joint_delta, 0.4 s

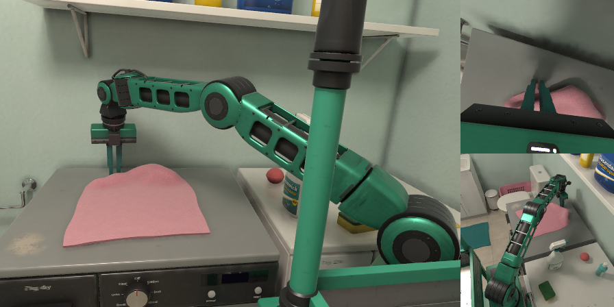R joints -49 60 -7 39 3 72 35, 874 541 866, 18 3 -98, 14 -99 0, 11. Camera -219 408 1266, 94 -21 -28, -20 -98 7

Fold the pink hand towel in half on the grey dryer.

R501502501498500501500497
